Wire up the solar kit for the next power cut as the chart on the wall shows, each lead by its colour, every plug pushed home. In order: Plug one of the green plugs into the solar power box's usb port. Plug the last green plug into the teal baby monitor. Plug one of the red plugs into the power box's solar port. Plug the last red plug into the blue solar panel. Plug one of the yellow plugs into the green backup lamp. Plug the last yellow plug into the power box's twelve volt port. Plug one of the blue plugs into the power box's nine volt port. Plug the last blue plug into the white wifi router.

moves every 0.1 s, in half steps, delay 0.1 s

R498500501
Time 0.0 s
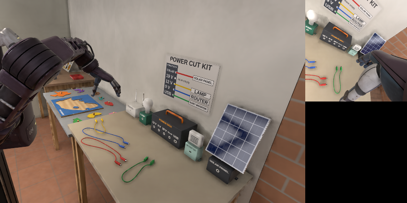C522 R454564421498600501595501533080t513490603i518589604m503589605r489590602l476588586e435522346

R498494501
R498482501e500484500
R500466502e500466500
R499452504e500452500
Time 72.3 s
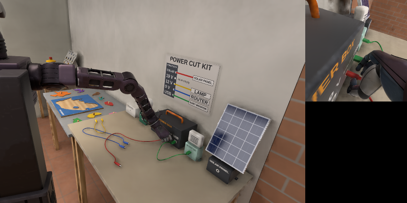C522 R531652474534589531561504421010t514523591i514556592m505537562r491534554l482533549e471560453

R484474488
R474460479501500502500
R465452473505498505500
R458456468514494511500
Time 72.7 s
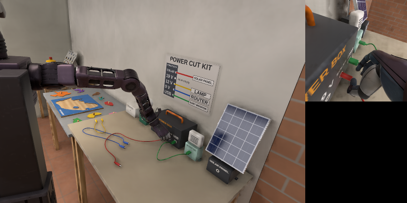C522 R528647471533589532561505421010t514523591i514556592m505537562r491534556l482532550e474556447

R451468464521490515500t500499500i500501500
R447476463526488519500e507442434
R447480463526488521500
R454482467522490520500
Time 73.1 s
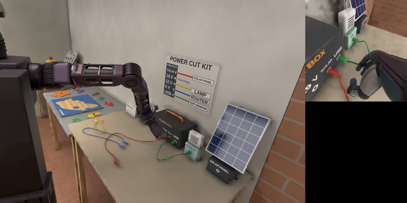C522 R519641465522586545565522427011t514523591i514557592m505537562r491534556l482532550e478545430

R461486472517492516500
R472490479514494511500
R481492485508496508500
R489496493505498505500
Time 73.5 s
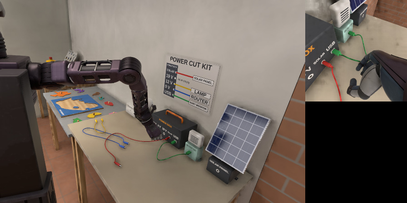C522 R512638460511582556565536433012t514522591i514557592m505537562r491534556l482532550e477538421

hold
hold
hold
hold
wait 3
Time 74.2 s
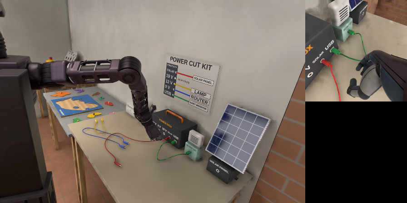C522 R512638459509582557565538434012t514522591i514557592m505537562r491534556l482532550e477537419

R500498502
hold
R498500501
hold
hold
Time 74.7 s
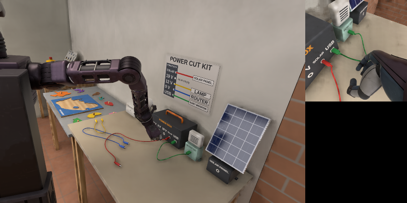C522 R512638459509582557565538434012t514522591i514557592m505537562r491534556l482532550e477537419

R488498497499504498500
R479498493497512497500
R468498488495520497500
R457498482495528497500
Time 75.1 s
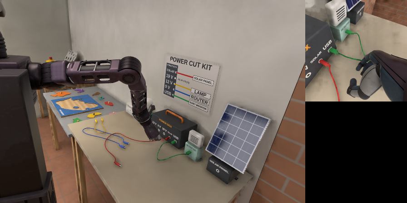C522 R510638458513582555562537431012t514522591i514557592m505537562r491534556l482532550e477538418

R444498476491536494500
R433500470490542491500
R423504467488550491500
R416506464487556493500
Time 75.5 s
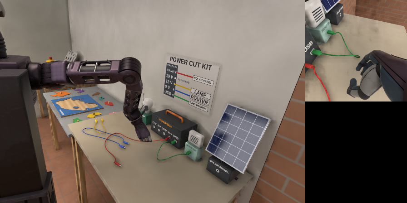C522 R499638453529584545544530415012t514522591i514557592m505537562r491534556l482532550e477538419

R414508463485558492500e501520556
R413512461483558494500e497522571
R413518461482560496500e496522579
R412522463482560498500
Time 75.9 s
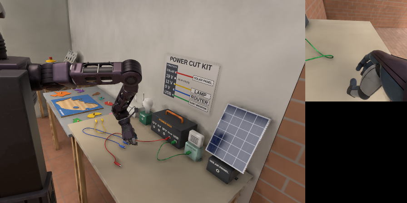C522 R484640445547585522510520403012t514522591i514557592m505537562r491534556l482532550e477542428

R415528461482560498500
R417532462482558500500
R424532466484554500500
R431530471485548501500
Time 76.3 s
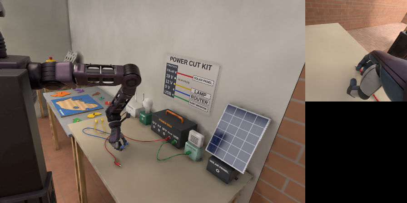C522 R468645437551586493472509404012t514522591i514557592m505537562r491534556l482532550e476549441

R442526476487540501500
R455520481491534502500
R468514486493524503500
R478508489496516501500
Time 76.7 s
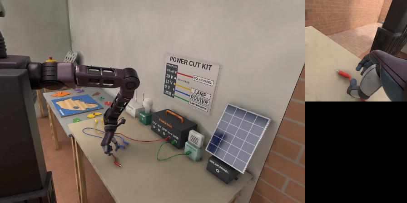C522 R458650432547584474449502414012t514522591i514557592m505537562r491534556l482532550e474554448

R485504492498508501500
hold
R498500500
hold
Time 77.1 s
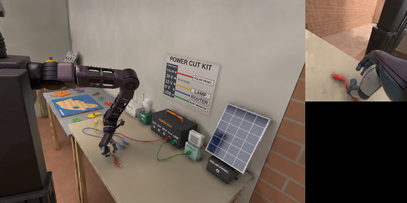C522 R455651430545584470444500417012t514522591i514557592m505537562r491534556l482532550e473556449

hold
R506506493
R515512487
R525522479500496500500
R530526476
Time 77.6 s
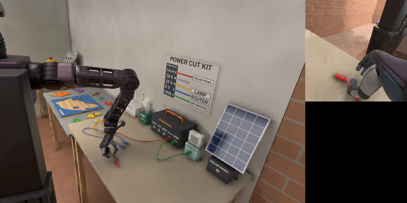C522 R457652429545584470444500417012t514522591i514557592m505537562r491534556l482532550e473556449

R526532477500496500500
R518532484
R511530490
R505524495
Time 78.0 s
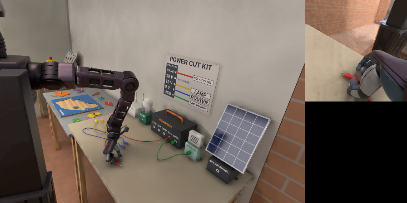C522 R463658425545584471446500416012t514522591i514557592m505537562r491534556l482532550e472559451

R500514498
R498506500
Rm500500501
hold
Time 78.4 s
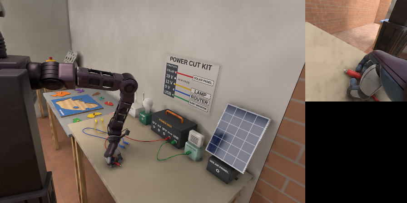C522 R463661425545584471446500416012t515522591i514557592m505537562r491534556l482532550e471562452

hold
hold
Rt499500500
Rm499500500
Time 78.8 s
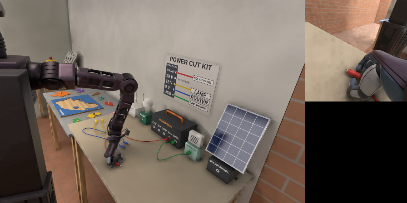C522 R463661425545584471446500416012t515522590i514556591m505537563r491534556l482532550e471562452

hold
Rt500505500i501495500
Ri500495500
Ri500495500m501500500
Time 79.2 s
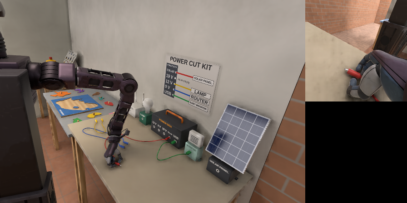C522 R463661425545584471446500416011t515523590i515556591m505536562r491534556l482532550e471562452

Ri500495500
hold
Rt499497500i500495500
Rt499498500i500499500
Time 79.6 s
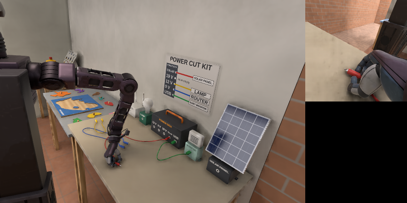C522 R463661424545584471446500416004t515527590i515550592m506536562r491534556l482532550e471562452

Rt500501499i501498499m500500499r500500499
Rt500505498i501496497m500500497r500500497l500501498
Rt500506498i501495497l501500498
Rt500504499i500496498m500500497l501500498
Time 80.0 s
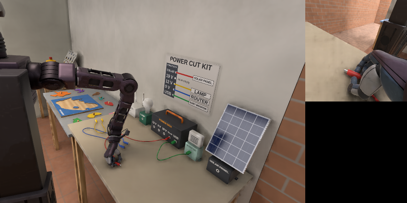C522 R464661425545584471446500416003t515526590i516548591m506536561r491534555l482533549e471562452

Rt500503500i500497500m500500497r500500498l501500498
Rt500502500i500498500r500500498
Rm500500498r500500498l500500498
Rr500501498l500501499
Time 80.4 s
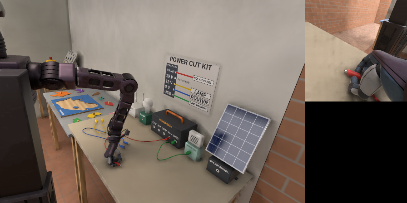C522 R463661425545584471446500416002t515527590i515547591m506536557r492534552l483533546e471562452

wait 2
R498488500
R498472500
R498452500
R498442500
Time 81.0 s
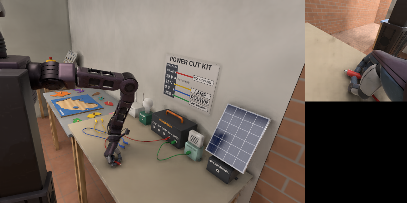C522 R463659425545584471446500416003t515527590i515548592m506536556r492534550l482534546e472560451

R499444498
R498456500t500503498i501497498
R498474501t500504498i501496498m500501499r500501499l500500499
Rt500502499i500498499
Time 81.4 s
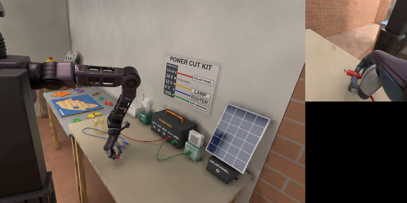C522 R463649424545585472446500416003t515527590i515548592m506536556r492534550l482534546e475552444

Ri500498499
hold
hold
hold
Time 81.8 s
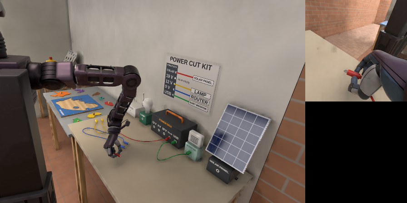C522 R463648425545585471446500416003t515527590i515548591m506537555r492535549l482534545e475551443

B498499500
B491497500
B481493500
Rt500504499i500497499m500500501r500500501l500500501 B470489500
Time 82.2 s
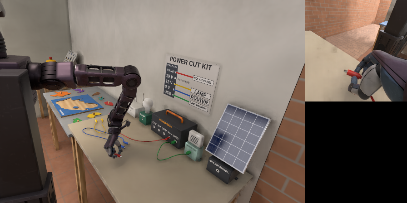C522 R465648423545584471446500416003t515527590i515548591m506537555r492535549l482534545e476551442

B461486500
B453483499
B447480499
B441478500
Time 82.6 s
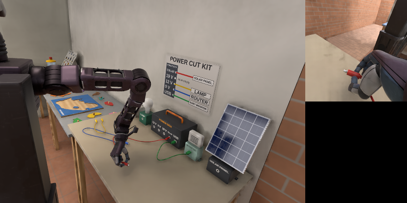C522 R477648408545584471446500416003t514527590i515548592m506537556r492535550l482534546e487551429

B439478500
B437477499
B436477499
R498498500 B438478500
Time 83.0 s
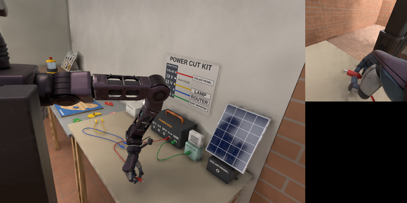C522 R495648386545584471446500416003t514527590i515548592m506537556r492535550l482534546e504551408

B442479500
B447481499
B454483499
B462486500
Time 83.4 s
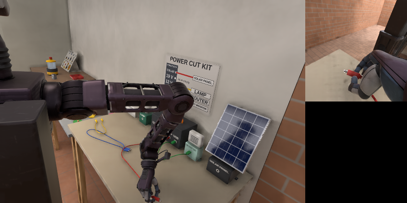C522 R511648365545585471446500416003t514527590i515548592m506537556r492535550l482534546e521551386

B471489500
B481493500
B491497500
hold
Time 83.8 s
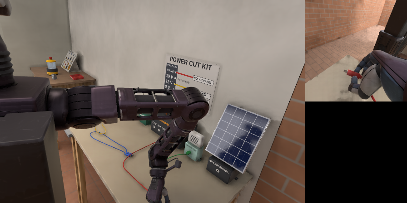C522 R519648356545585471446500416003t514527590i515548592m506537556r492535550l482534546e530551376

hold
hold
hold
hold
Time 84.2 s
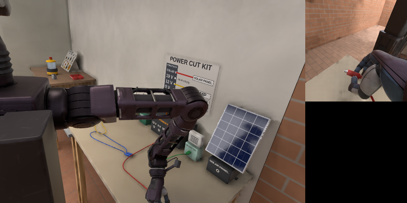C522 R518648357545584471446500416003t514527590i515548592m506537556r492535550l482534546e530551375

hold
hold
R503498507500496500500
R511496513502490500500
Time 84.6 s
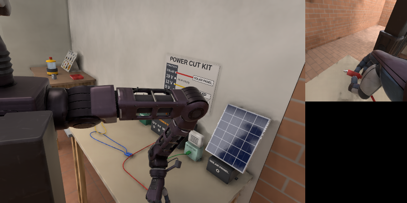C522 R518648356545584471446500416003t514527590i515548592m506537556r492535550l482534546e530551375

R524496522504482501500
R532494528503476503500
R543492535503470503500t502503499i501496498
R552490541505464503500
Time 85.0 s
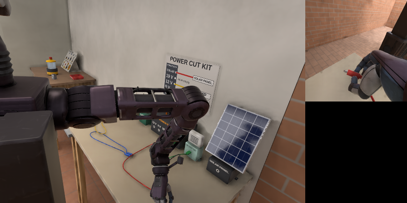C522 R524647361547586479457501410003t514527590i515548592m506537556r492535550l482534546e530550375

R562488550507456504500
R571488556507450504500t500503499
R576486561509446504500t500504499i501496498m500500499r500500499l500500499
R577486564509444504500t500505498i501495497m500500498r500500498
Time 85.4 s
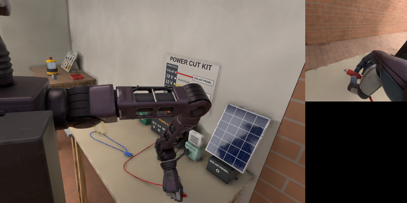C522 R536645371548588497485504401003t516527590i516548592m506537556r492535550l482534546e531547373

R581484566510444502500i501494497l500501498
R581484566510444502500t501506498m500500498r500501498
R583484565509444504500t501507497i501493496e503486480
R582486563509444504500
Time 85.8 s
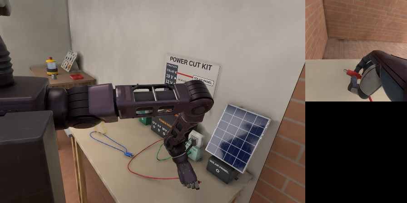C522 R552642384542589519522510403002t515527590i516547592m506538554r492536548l482535544e531544370

R577486557509448504500m500500499l500500499
R570492553507452504500i501494497r500500499
R561510547506464501500
R552530541506474501500
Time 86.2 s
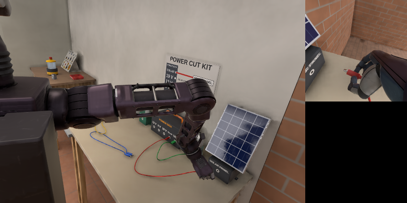C522 R567641395530589535552516416002t515527590i516547591m506538553r492536547l481535543e531542368

R539546534504486501500
R530552528502492500500
R520548521
R513538513
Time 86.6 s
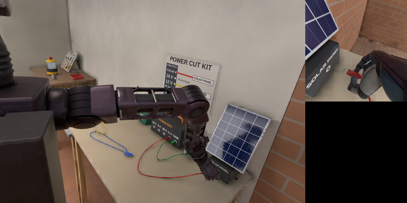C522 R575649402526588539559518421002t515527590i516547592m506537553r492536547l481535543e530549375

R504520507
Rt500505498i500495497
Rt500503499i500497498
Ri500497499m500500501r500500501l501500501
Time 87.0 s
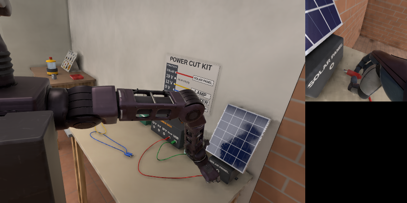C522 R577653403526588540559518422002t515527590i516547591m506537553r492536547l481535543e529554379

Rm500500502r500499502l501500502
R503498503l501499502
R512498511497500503500m500500502r500499502
R517498516497498505500
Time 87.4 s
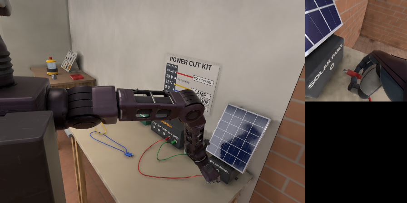C522 R577653403526588539559518421003t515527590i515547592m506537555r492535549l482534544e529554379

R516498520497496505500
R513496515
R506496508
hold
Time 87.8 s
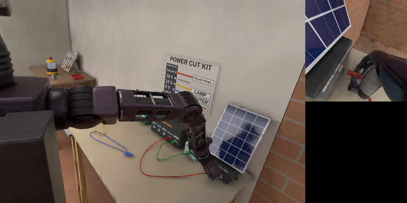C522 R581653407522590538560518422003t515527590i515547592m506537556r492535550l482534545e528557381

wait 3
R496498499
hold
hold
R498498501500498500500
R500496502502496499500
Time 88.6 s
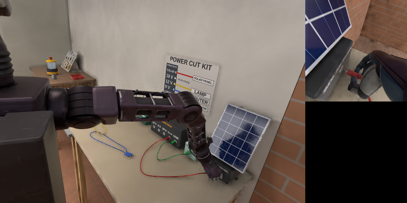C522 R581653407522590538560518422003t515527591i515547592m506537556r492535550l482534545e528557381

R503496505
R505496505500498498500
R504498507
R504500507
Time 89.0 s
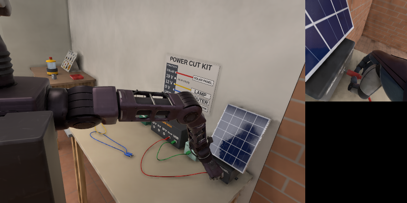C522 R582653408522589539562518424003t515527590i515547592m506537556r492535550l482534545e528557381

hold
R501498502i501496498
Rt501504498
Rt501505498i501495497m500500499r500501499
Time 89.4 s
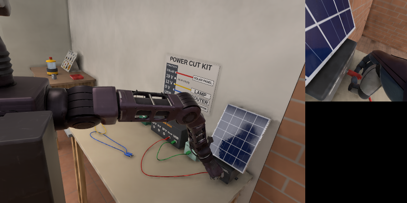C522 R583653408522589539562518424003t514527590i516547592m506537556r492535550l482534545e527558382

Ri501494497m500500498l500501499
Rt502511495i502489493m500500499
Rt503518490i503483488
R500498502t504523486i505480484r499500499
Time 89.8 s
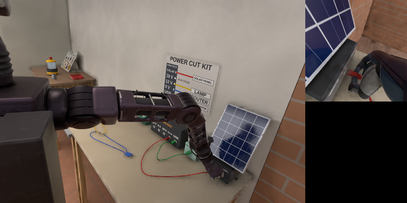C522 R583653408523589539562518424001t515528590i516547591m506537554r492536549l482535544e527558382

Rm500500499
R500496502i505479484r500500499l500500499
R499496504r500501499
hold
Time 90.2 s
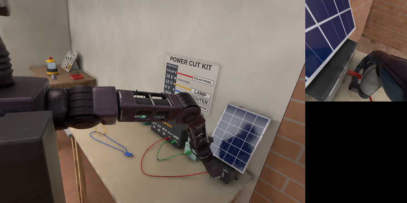C522 R583653408522589539562518424001t514529590i516547591m506537554r492536548l482535543e527558382

hold
R501498506
R504498511
R507496516
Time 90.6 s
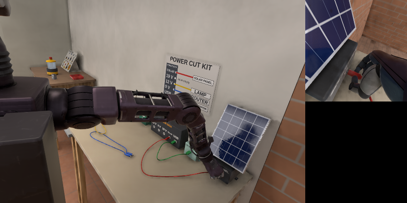C522 R583653409522589539562518423000t514529590i515547592m506537553r491536547l482535543e527558382

R510496519
R510498519
hold
R502496509
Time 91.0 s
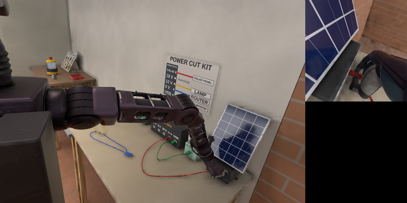C522 R584653410522589539562518423000t513530590i515547592m506537553r491536547l482535543e526560384

R499498504
R496498499
R493498494
R493498494
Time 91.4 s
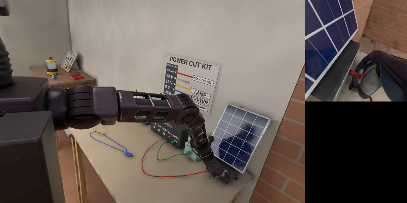C522 R584653410523589539562518423000t514529590i515547592m506537553r491536547l482535543e527559383

Rt503522485m500500499
Rt502519488i504482487m500501499r500500499
Rt501514492i503486491l500501499
Rt502516490i504484489
Rt502514492i503487491
Rt500505498i501495498l500499501
